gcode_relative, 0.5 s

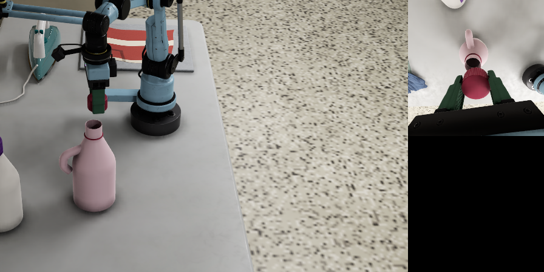R 359 -170 1050, -1 0 -100, -99 -14 1, 46. Camera 1756 -128 1984, -80 13 -59, 10 99 9

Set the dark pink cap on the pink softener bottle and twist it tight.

G91 G1 X4.2 Y-4.3 Z-12.3 A-0.1 B-0.1 C0.5 S36.5
